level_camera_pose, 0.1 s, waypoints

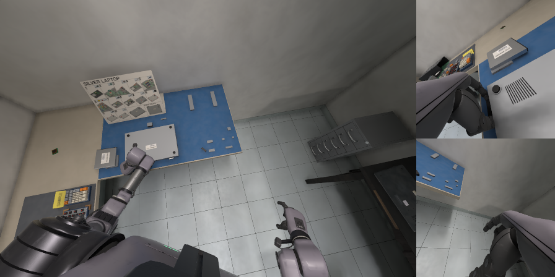R 336 732 -95, 0 100 0, 32 0 95, 56, tips 15 -2 124, 25 95 126, 5 44 74, -11 40 66, -27 38 60. L -472 887 150, -1 100 0, 92 1 39, 19, tips 15 -24 124, 23 -70 126, 5 -45 63, -12 -43 56, -28 -41 51. Base. Head 19 69. Camera 1710, 0 93 36, 100 0 0
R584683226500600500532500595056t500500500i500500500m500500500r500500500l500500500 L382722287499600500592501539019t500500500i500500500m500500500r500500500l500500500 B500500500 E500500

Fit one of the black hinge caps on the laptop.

Rt500501501 L382724288499600500592501540003t504474493i498526491m500500501 E500498
